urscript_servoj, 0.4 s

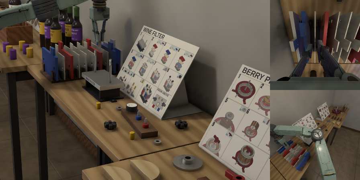R joints 24 107 -85 84 -73 97 124, 753 190 168, 0 0 -100, -89 -46 0, 15. Torso joints 591. Base. Camera 876 -1866 655, 3 94 -34, 100 -2 3
servoj([0.4177, 1.8724, -1.4790, 1.4579, -1.2790, 1.6907, 2.1619])
rq_move(223)
set_torso([0.591])
set_base([0.000, 0.000, 0.0000])

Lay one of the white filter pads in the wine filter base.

servoj([0.4215, 1.8448, -1.5067, 1.4820, -1.3017, 1.6594, 2.1710])
rq_move(254)
set_base([0.000, 0.000, -0.0001])
